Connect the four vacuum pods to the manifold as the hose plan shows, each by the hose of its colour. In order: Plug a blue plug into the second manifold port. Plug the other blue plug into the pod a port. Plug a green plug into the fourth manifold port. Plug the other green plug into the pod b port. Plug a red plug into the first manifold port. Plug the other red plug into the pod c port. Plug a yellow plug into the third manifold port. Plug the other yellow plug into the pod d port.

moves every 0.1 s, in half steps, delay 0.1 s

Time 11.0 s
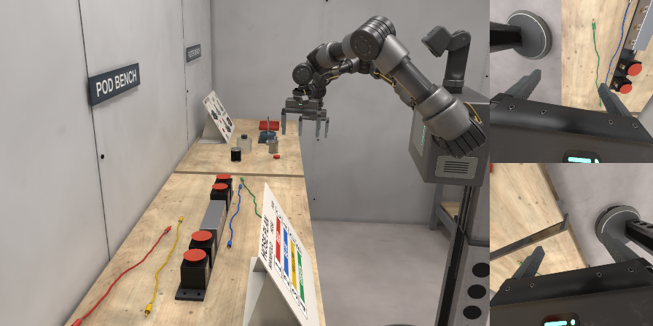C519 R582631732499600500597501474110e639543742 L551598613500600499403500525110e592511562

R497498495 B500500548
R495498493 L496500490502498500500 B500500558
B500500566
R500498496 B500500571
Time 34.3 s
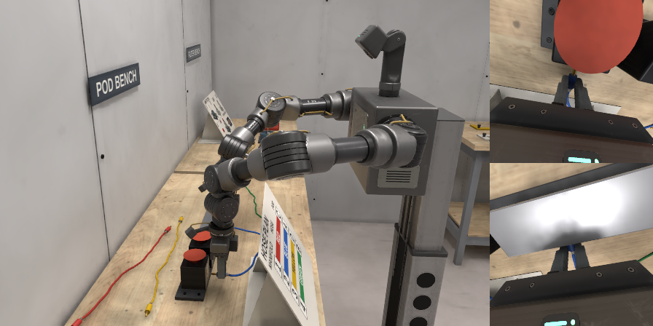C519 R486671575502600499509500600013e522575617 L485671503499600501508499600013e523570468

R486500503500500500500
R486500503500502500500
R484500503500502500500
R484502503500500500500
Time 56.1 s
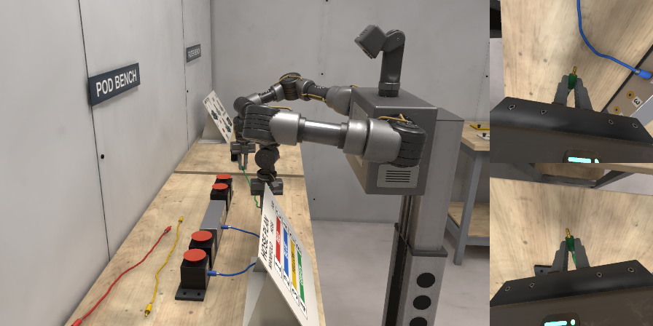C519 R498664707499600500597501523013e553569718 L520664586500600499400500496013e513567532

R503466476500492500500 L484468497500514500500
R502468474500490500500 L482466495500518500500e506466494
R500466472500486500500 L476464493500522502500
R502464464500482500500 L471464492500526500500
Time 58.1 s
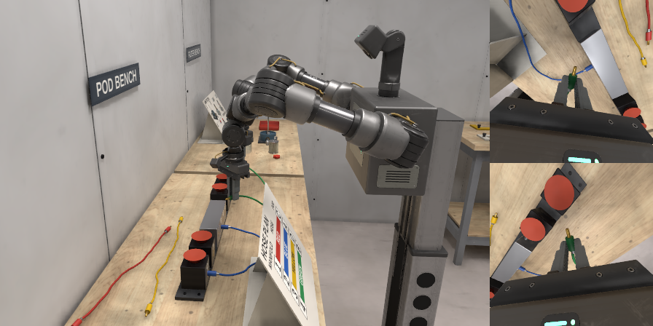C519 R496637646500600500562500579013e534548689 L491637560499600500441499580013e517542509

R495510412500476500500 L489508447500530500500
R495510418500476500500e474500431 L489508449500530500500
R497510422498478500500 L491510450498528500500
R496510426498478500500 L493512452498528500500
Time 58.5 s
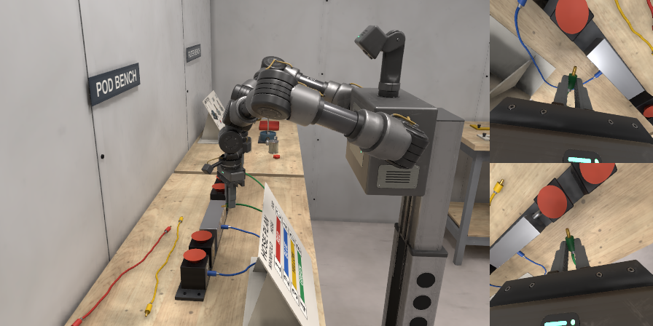C519 R495639628500600500546500589013e527549675 L489639548499600501460499591013e519542501

R496512432500478500500 L493512454500528500500
R494514438500478500500 L494514458500528500500
R495516444500478502500 L494514462500528500500e502516468
R493518454500478502500 L496514470500526500500
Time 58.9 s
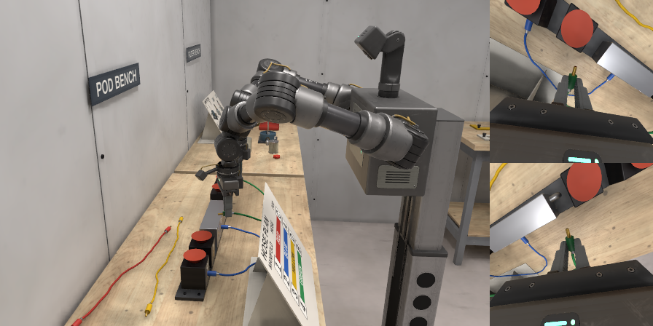C519 R494642613501600500531500595013e523550661 L488642538499600500480500598013e520543494

R494518466498480500500 L497516478500524500500
R497520478498484500500 L499520486500520500500
R499524486500488500500 L500524492500514500500e493524488
R499530490500492500500 L498532494500510500500e489538489
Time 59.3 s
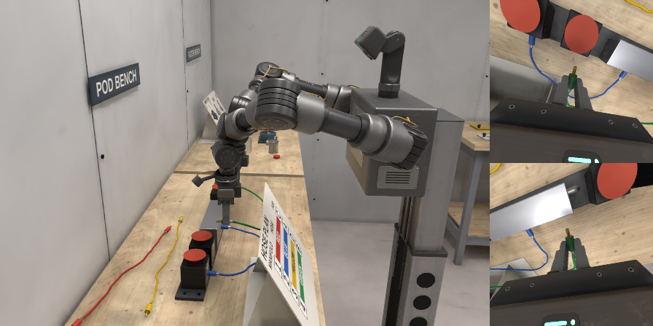C519 R493646605500600500517500598013e521553654 L487645533499600501497499600013e520546490

R497538490500494500500 L496538492500508500500
R497544490500496500500 L498544492500506500500
R498544492500496500500 L498546498500504502500
R498542496500496502500 L500542498500504502500
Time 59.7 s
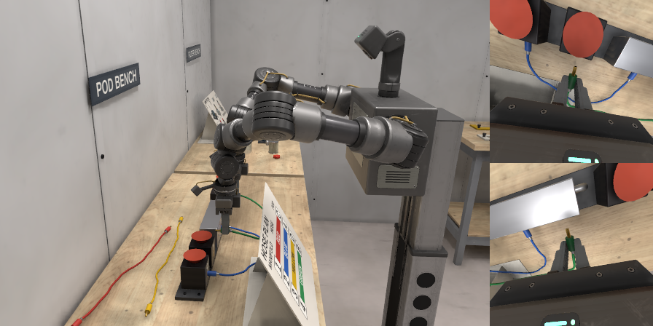C519 R493654603501600500512500599013e520558651 L486653532500600501504500600013e517553488

R500540498500496502500 L500538498500506500500
R502534498 L500534498
R502530498500498500500 L500530498500502500500
R500526500 L500526500
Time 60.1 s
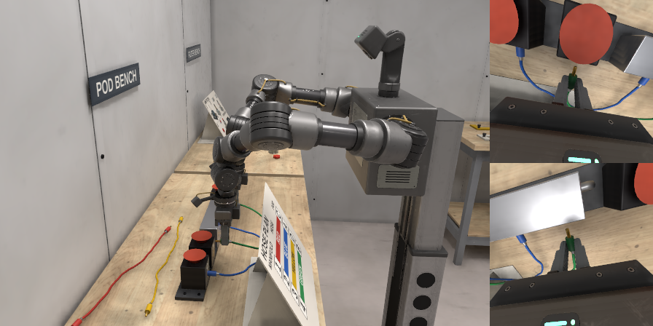C519 R492662602500600500510500600013e519564649 L486662531500600500507500600013e516559489

R500522502 L498524500
R500520502 L500520500
R500518502 L502518500
R502516502 L500516500
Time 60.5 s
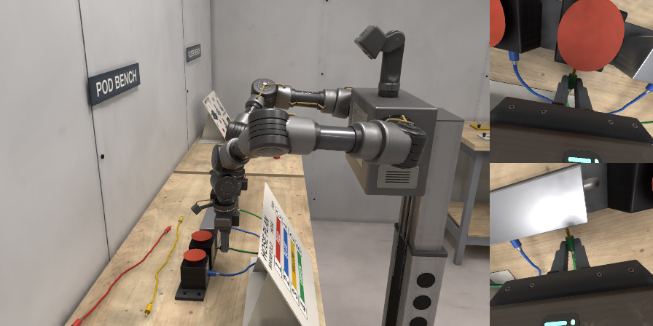C519 R492667602500600500509500600013e518568648 L486667531500600501507500600013e515563489

R502516502 L500514502e498518500
R500514500 L502512502
R500510500 L502510500e500520494
R500504500
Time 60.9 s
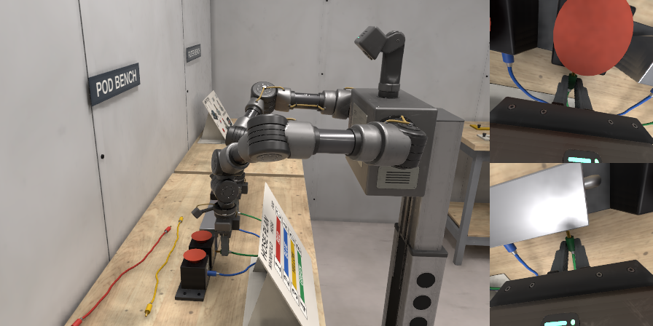C519 R492671602500600500509500600013e518571648 L486670531500600500507500600013e515566489

L502502498
hold
hold
hold
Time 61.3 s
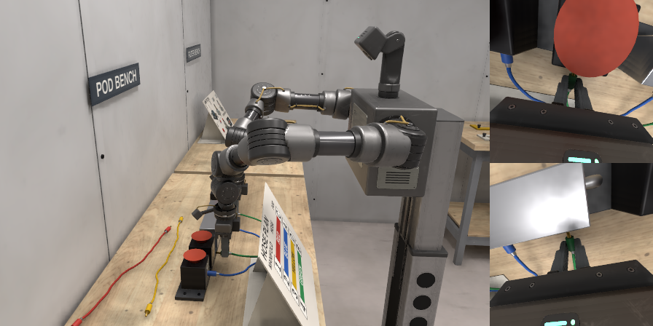C519 R492671602500600500509500600013e518571648 L486671531499600501507500600013e515568489

L498500502
R498498502 L496502502
R496496502 L496504502
R496496504
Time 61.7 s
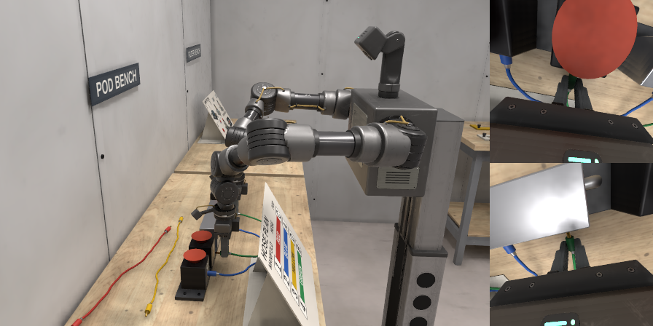C519 R492671603500600500509500600013e518571648 L486671531500600500507500600013e515568489

L498502502
hold
R500498500
hold
hold
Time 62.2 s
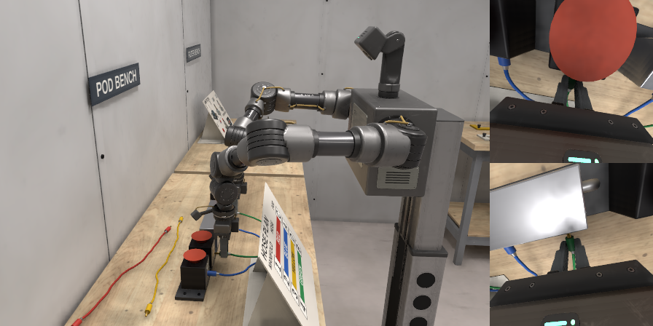C519 R492671603500600500509500600013e518571649 L485672532500600500507500600013e514569490

hold
R500500500
R498500500
R496500500
R494500500
R494500500
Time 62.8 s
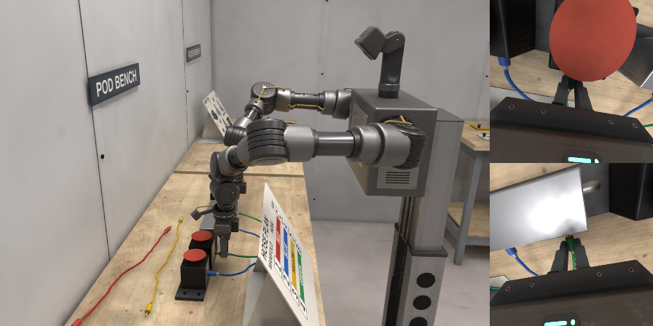C519 R491671603500600500509500600013e518571648 L485672532499600500507500600013e514569490

R496498500
R496498500
R496498502
R494498502
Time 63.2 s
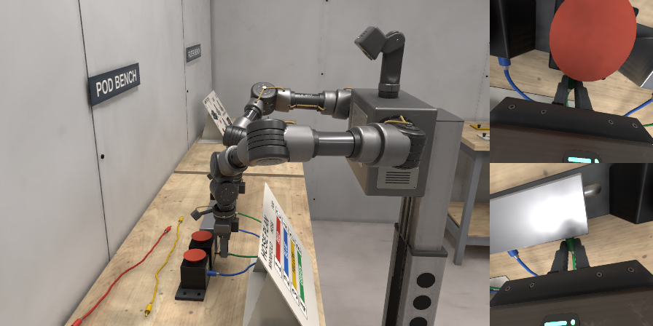C519 R490671603500600500509500600013e518571648 L485672532499600501507500600013e514569490

R500500500500500500500
hold
R502498502
hold
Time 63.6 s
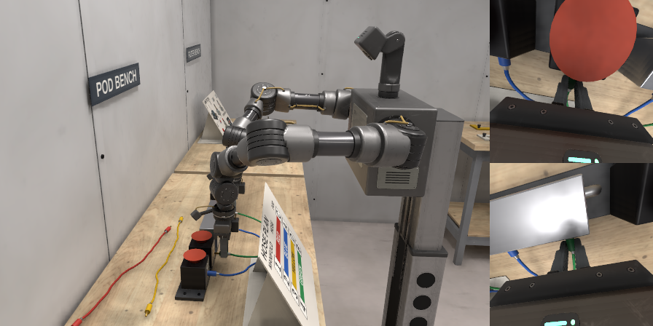C519 R490671603500600500509500600013e518571648 L485672532500600501507500600013e514569490

hold
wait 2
R496498502
R494500500
R490500501
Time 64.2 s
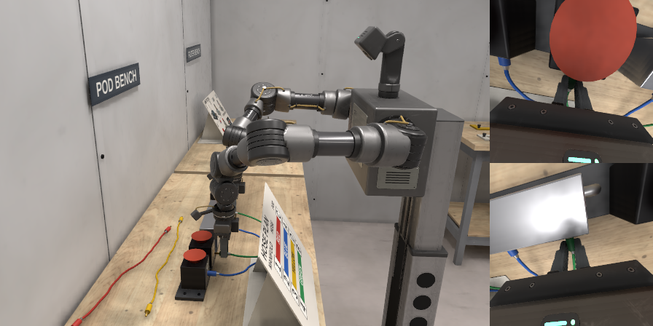C519 R490671603501600500509500600013e518571648 L485672532499600501507500600013e514569490

R490498503
R492498502
R490500503
R490500503
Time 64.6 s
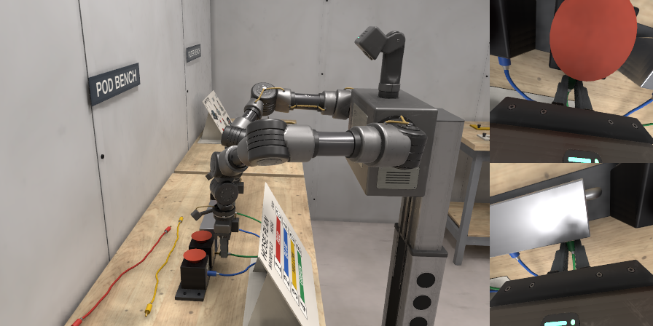C519 R489671603501600500509500600013e518571647 L485672532499600501507500600013e514569490

R492498502
R490498503
R488498503
R486498503
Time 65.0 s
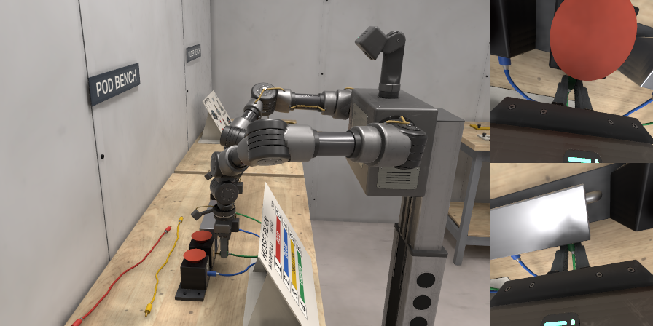C519 R488671603501600500509500600013e518572647 L485672532499600501507500600013e514569490

R484500503
R482500503
R482500503
R484500503
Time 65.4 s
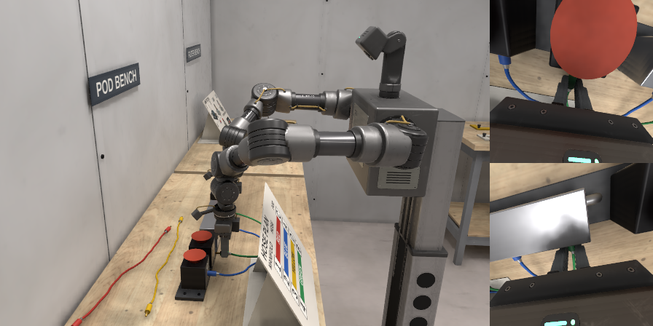C519 R487671603502600500509500600013e518572646 L486672532499600501507500600013e514569490

R484498503
hold
hold
hold
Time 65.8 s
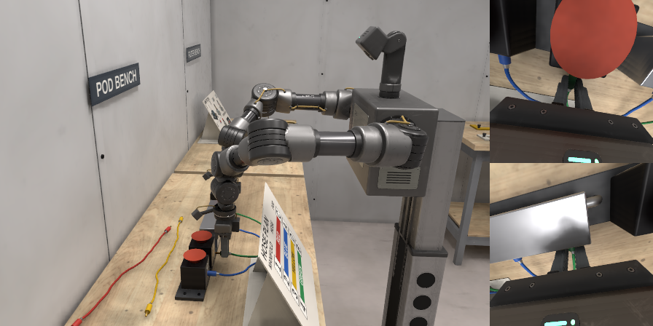C519 R487671603502600500509500600013e518572645 L486672532499600501507500600013e514569490

R486500503
R490500503
R494498502
R498498500
R502498500
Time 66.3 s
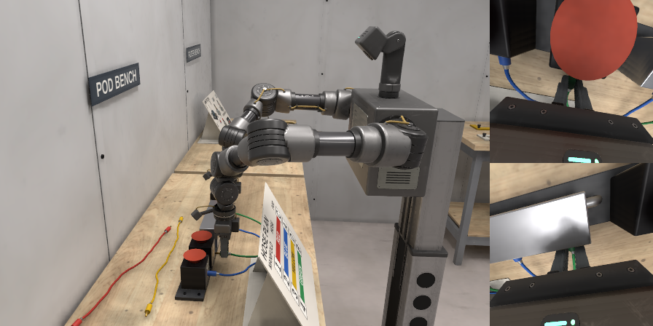C519 R487671603501600500509500600013e518572646 L485672532499600501507500600013e514569490

R504498500
hold
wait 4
R508498500
hold
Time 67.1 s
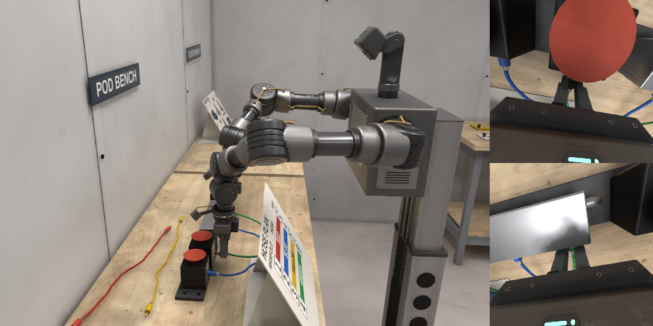C519 R487671603500600500509500600013e518572646 L485672532500600501507500600013e514569490

hold
R510498499
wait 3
R504498500500500500500
hold
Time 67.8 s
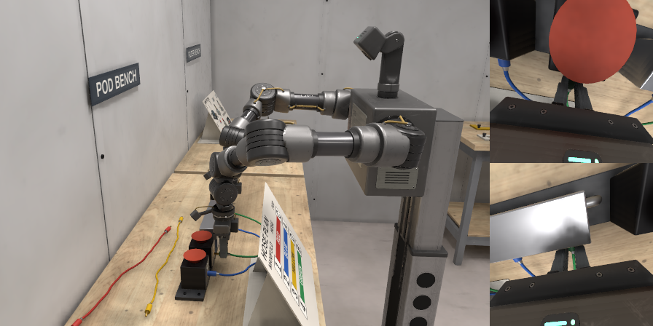C519 R487671603499600500509500600013e518571647 L485672532500600500507500600013e514569490

hold
hold
R502500500
hold
hold
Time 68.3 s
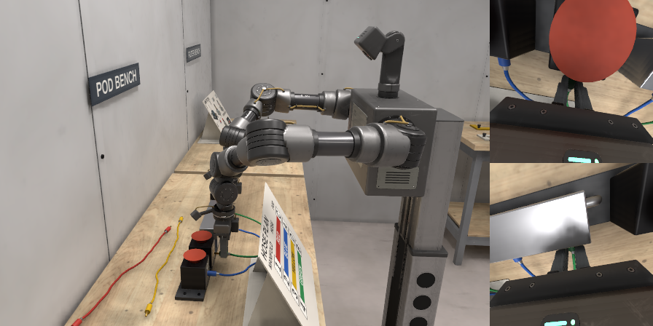C519 R487671603499600500509500600013e518572647 L485672532500600500507500600013e514569490

hold
R500500500
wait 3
R500500500500500500515 L500498500
R500500500500500500514 L498496500
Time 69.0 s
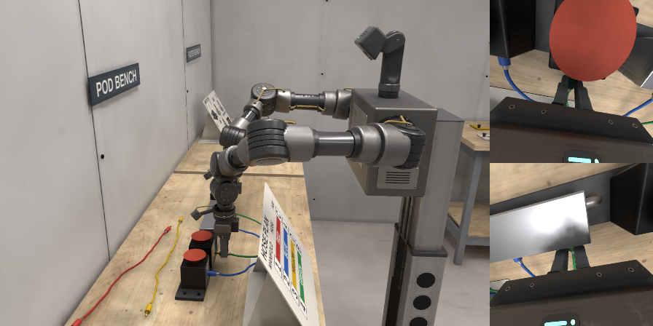C519 R487671603500600500509500600013e518572646 L485672532499600500507500600013e514569490

hold
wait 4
L500500500
L496500500
L494500500
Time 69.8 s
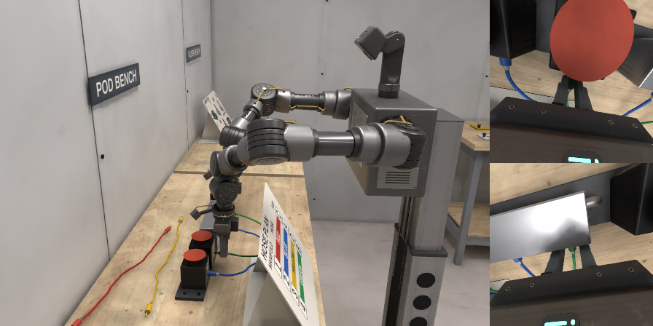C519 R487671603500600500509500600027e518572646 L485671532499600500507500600013e514568490

L494500500
L496500500
L496500500
L496500500
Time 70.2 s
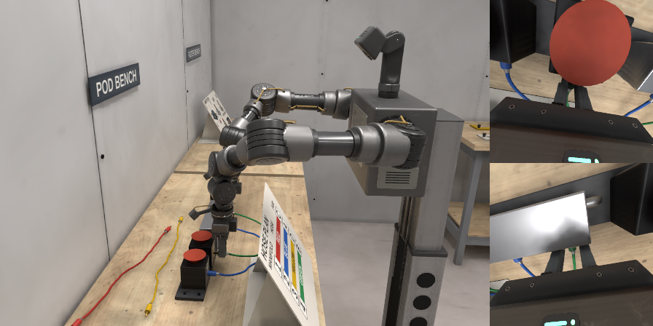C519 R487671603500600500509500600027e518572646 L484672532500600500507500600013e514569490

L502500500
hold
hold
hold
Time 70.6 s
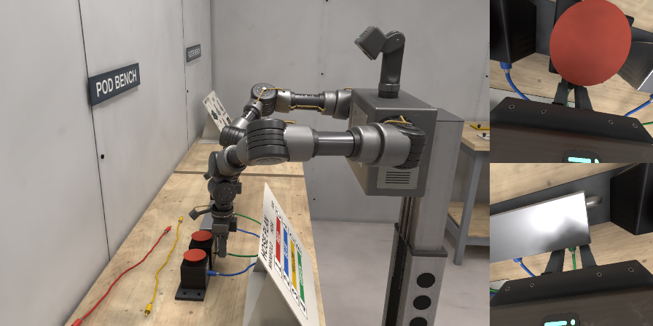C519 R487671603500600500509500600027e518572646 L484672532499600500507500600013e514569490

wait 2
L500498502
L496498500
L494498500
L494498500
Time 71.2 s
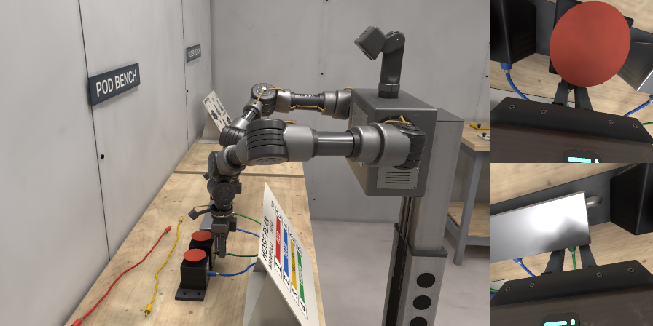C519 R487671603500600500509500600027e518572646 L484672532500600500507500600013e514569490

L494498500
L490498501
L488498501
L488498501
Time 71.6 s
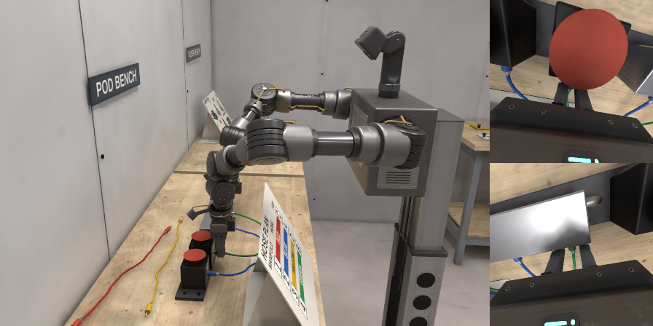C519 R487671603499600500509500600027e518572646 L482671532500600500507500600013e514569491

L490498501
L490498501
L488500501
L486500501
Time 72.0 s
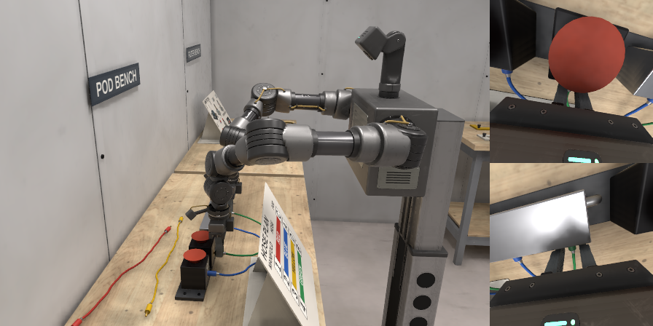C519 R487671603499600500509500600027e518572646 L482671532501600500508500600013e514569492

L486500501
L484500501
L482500501
L482500501
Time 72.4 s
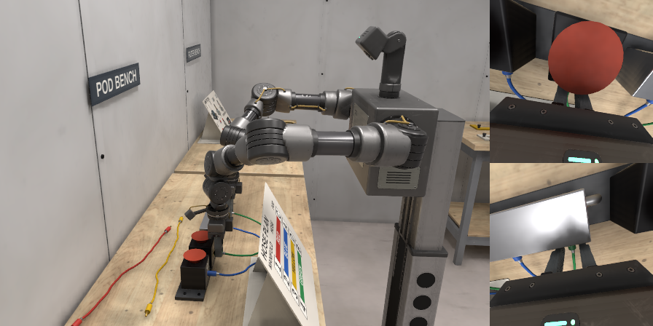C519 R487671603499600500509500600027e518572646 L481671532501600500507500600013e513569493

L484500503
hold
hold
hold
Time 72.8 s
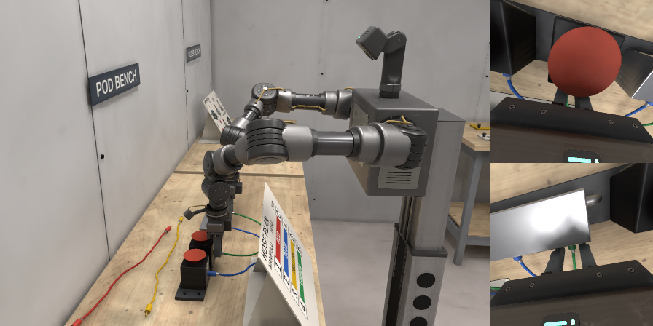C519 R487671603499600500509500600027e518572646 L480671532501600500507500600013e513569493

L488500501
L490500501
L494500500
L498500500
L500500500
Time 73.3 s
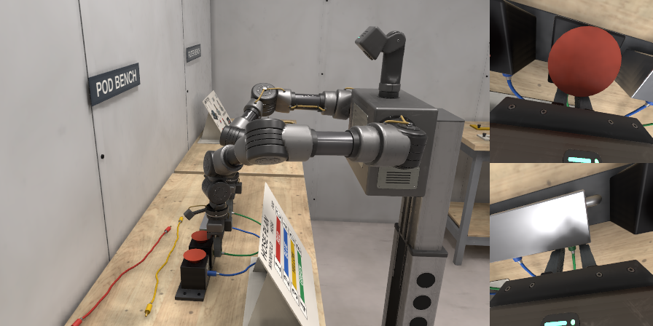C519 R487671603499600500509500600027e518572646 L480671532500600500507500600013e513569493

L504500502
hold
hold
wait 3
R502486500500500500503 L504500500500500500515
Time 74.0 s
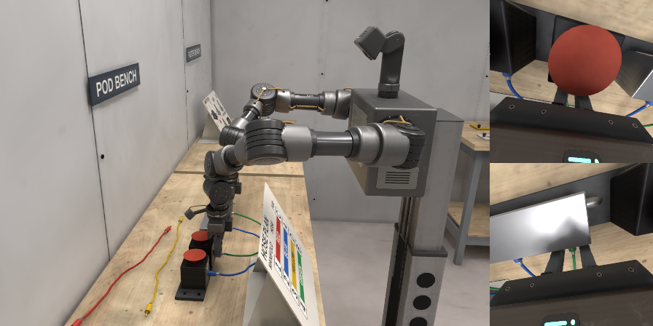C519 R486671603500600500509500600027e518572646 L480672532499600500507500600013e514569492

R504470500
R506452502500500500495
R508440502
R506424504
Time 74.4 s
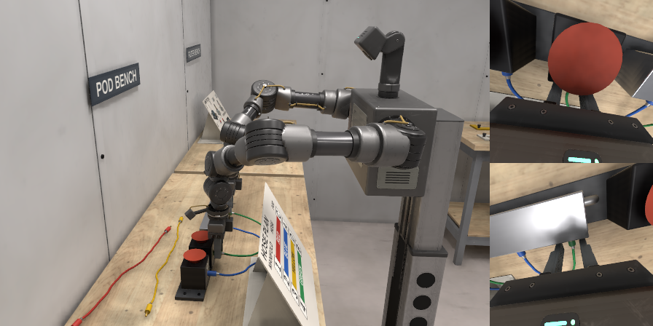C519 R487665603500600500509500600030e518568648 L481672532499600500507500600028e514569492

R504420508500502498500 L500498500
R501436522498514498500 L502494500
R500462540498524500500 L502488502
R497478546500530502500 L502480502
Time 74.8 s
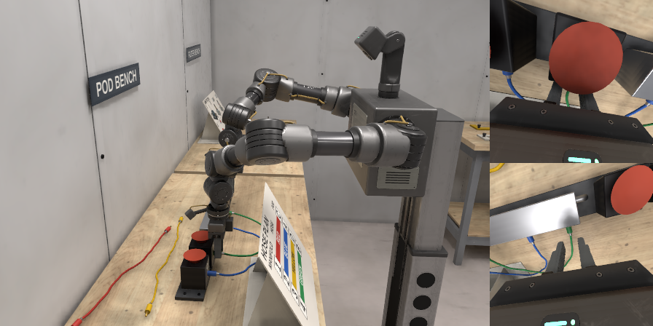C519 R488650605500600499513501599025e520558652 L481671532499600500507500600028e514569492

R497484546500532500500 L500472504
R496488542500532500500 L500464500
R497488542500532500500 L500458498
R497490544500532502500 L502454496
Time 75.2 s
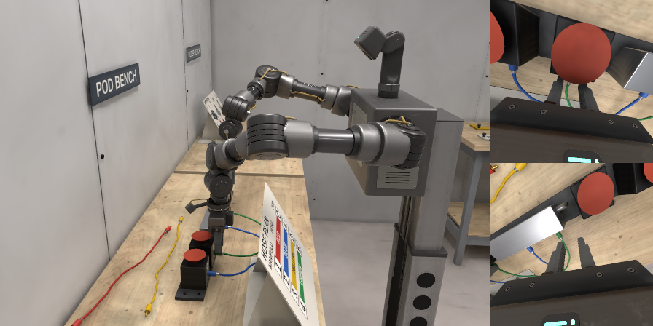C519 R487646615499600499535501594025e522556661 L481666532499600500507500600028e514565491

R497494546500532502500e510494537 L504454498
R499496546500532500500 L504454500
R499496546500532500500 L504456500
R497496546500532500500 L504458498500500498500
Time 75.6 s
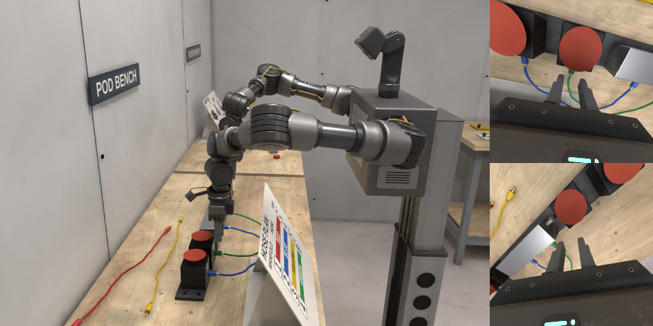C519 R487645624498600499557502582025e524555669 L482656532499600500507500600028e516559489

R495496546500532502500 L504460494
R497498546500532502500 L504460496
R499498546500532500500e514492531 L502458498e510466497
R499498546500532500500e516484525 L502456498
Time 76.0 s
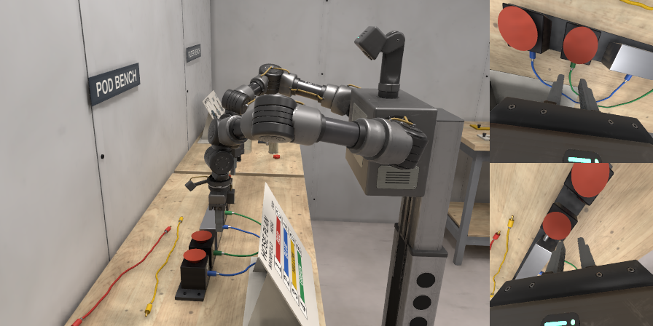C519 R486644634497600500574503567025e526556677 L482647531500600500507500600028e518553487

R495498546500532502500 L502454496
R495498544500532502500 L504454496
R493496545500532502500 L502454496
R495498544500532500500 L502456494
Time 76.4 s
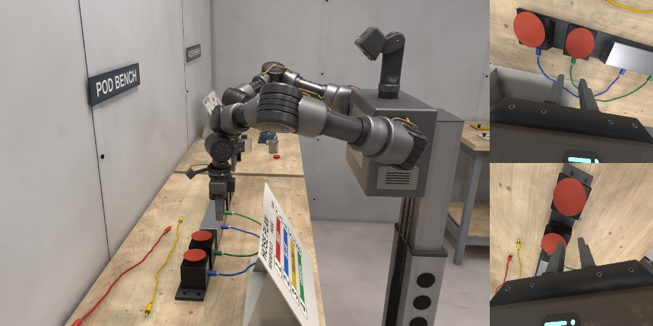C519 R485644644496600500588503547025e529555683 L483637530500600500507500600028e521546487

R495500544500532500500 L502458492
R495500542500532502500 L501456490
R493500543500532502500 L501456490
R493498543500532502500e511498519 L501456490
